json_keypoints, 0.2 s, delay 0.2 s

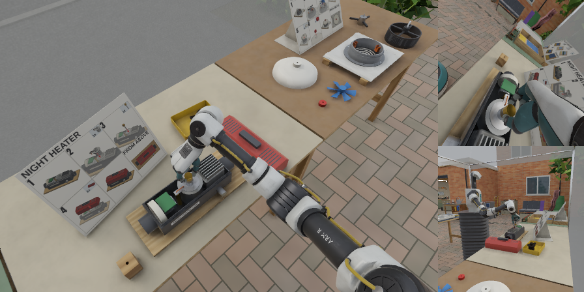R 522 -418 149, -1 0 -100, 51 86 0, 11, tips 15 29 124, 16 64 125, 6 45 63, -10 42 56, -22 42 51. Base. Camera 239 -42 931, 25 -54 -80, -92 -40 -1
{"arm": {"points": [522.7, -417.9, 269.4, 514.2, -431.1, 149.4, 529.8, -404.6, 149.4], "thumb": [15.2, 28.7, 124.0], "index": [15.8, 64.1, 124.9], "middle": [6.3, 44.9, 62.6], "ring": [-9.7, 42.1, 56.3], "little": [-21.8, 41.6, 51.3]}, "base": [0.0, 0.0, 0.000]}

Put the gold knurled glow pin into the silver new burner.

{"arm": {"points": [521.6, -417.7, 257.7, 516.0, -426.3, 137.7, 526.1, -409.1, 137.7], "thumb": [17.1, 43.8, 120.0], "index": [16.8, 50.2, 120.9], "middle": [6.2, 44.4, 62.9], "ring": [-10.7, 43.1, 55.3], "little": [-21.1, 40.8, 51.9]}, "base": [0.0, -0.2, 0.000]}
